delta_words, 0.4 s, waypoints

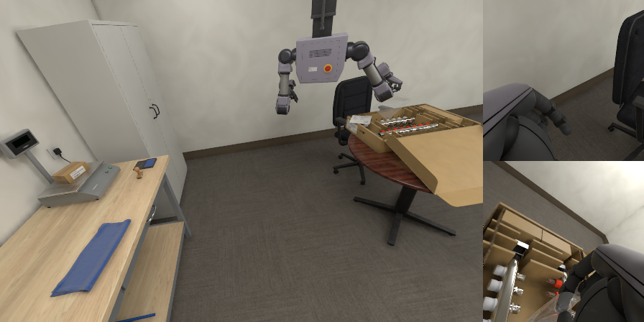R 1136 597 1623, 3 99 -11, 95 -7 -32, 0, tips 13 36 109, 21 47 108, 5 45 63, -12 43 56, -28 40 51. L 433 642 1879, 48 86 -16, -22 -6 -97, 25, tips 15 -19 124, 23 -74 126, 5 -44 74, -11 -40 66, -27 -38 59. Base. Camera 900, -7 55 83, 99 13 0

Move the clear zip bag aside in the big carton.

R right 50 down 90 away 28 tipaway 4 ccw 2 tipright 1 open 1t503507497i499494496m500500500r500500500l500500500 L right 0
